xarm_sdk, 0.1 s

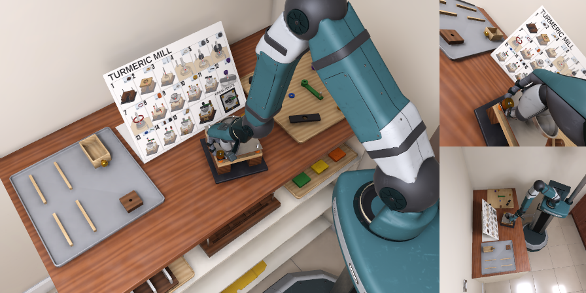R 363 -343 103, 0 0 -100, 64 -77 0, 5, tips 6 32 124, 24 60 126, 6 44 70. Base. Camera 430 361 1029, -6 -62 -78, -99 11 -1
arm.set_servo_cartesian([362.6, -342.8, 103.0, -180.0, 0.2, 39.8])
arm.set_gripper_position(43)
arm.move_thumb(6.3, 32.0, 124.4)
arm.move_index(24.3, 60.1, 126.2)
arm.move_middle(6.4, 43.7, 70.2)
base.move(0.0, 0.0, 0.0)

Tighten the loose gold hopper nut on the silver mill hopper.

arm.set_servo_cartesian([361.9, -342.7, 102.9, -179.9, 0.1, 39.8])
arm.set_gripper_position(0)
arm.move_thumb(18.4, 44.5, 120.4)
arm.move_index(19.4, 47.9, 121.0)
arm.move_middle(6.4, 43.7, 69.9)
